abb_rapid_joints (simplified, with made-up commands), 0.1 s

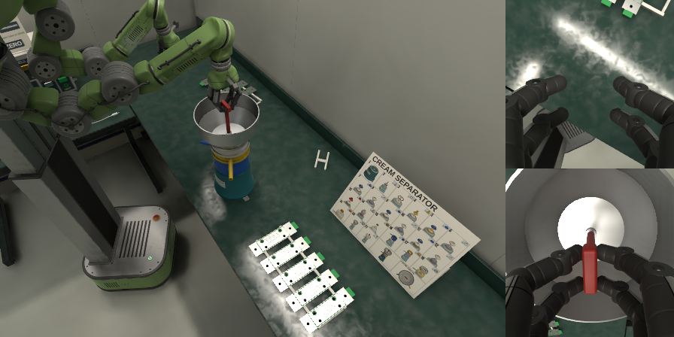R joints -14 48 54 13 118 152 -78, 642 -51 1219, 1 2 -100, -87 -50 -1, 8, tips 19 -11 146, 18 13 146, -18 12 147, -18 -12 146. L joints 25 -35 96 65 106 156 -124, 414 384 1131, 10 18 -98, 88 -48 0, 44, tips 19 30 147, 18 -30 146, -18 -30 146, -18 30 147. Torso joints 833. Base. Camera 704 -917 1919, 2 64 -77, 100 -5 -2
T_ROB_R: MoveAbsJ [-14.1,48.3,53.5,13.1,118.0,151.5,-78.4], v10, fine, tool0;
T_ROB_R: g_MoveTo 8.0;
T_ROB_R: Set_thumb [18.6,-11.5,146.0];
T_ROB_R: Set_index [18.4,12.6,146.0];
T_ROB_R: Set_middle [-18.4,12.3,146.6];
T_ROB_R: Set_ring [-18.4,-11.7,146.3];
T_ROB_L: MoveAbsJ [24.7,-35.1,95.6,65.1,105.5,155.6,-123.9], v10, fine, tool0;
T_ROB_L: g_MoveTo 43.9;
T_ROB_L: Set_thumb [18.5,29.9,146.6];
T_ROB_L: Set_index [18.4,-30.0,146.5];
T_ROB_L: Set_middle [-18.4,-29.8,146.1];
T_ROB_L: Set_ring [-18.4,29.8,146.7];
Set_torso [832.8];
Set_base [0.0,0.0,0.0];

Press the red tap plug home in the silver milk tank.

T_ROB_R: MoveAbsJ [-14.2,48.0,53.4,13.4,118.1,151.4,-78.2], v20, fine, tool0;
T_ROB_R: g_MoveTo 0.0;
T_ROB_R: Set_thumb [18.6,4.5,138.7];
T_ROB_R: Set_index [18.4,-11.3,133.8];
T_ROB_R: Set_middle [-18.4,-11.8,135.5];
T_ROB_R: Set_ring [-18.4,12.8,133.8];
T_ROB_L: MoveAbsJ [24.6,-35.1,95.6,65.0,105.5,155.6,-123.9], v10, fine, tool0;
T_ROB_L: g_MoveTo 44.0;
T_ROB_L: Set_thumb [18.5,30.0,146.6];
T_ROB_L: Set_index [18.4,-30.1,146.4];
T_ROB_L: Set_middle [-18.4,-29.1,146.0];
T_ROB_L: Set_ring [-18.4,30.1,146.7];
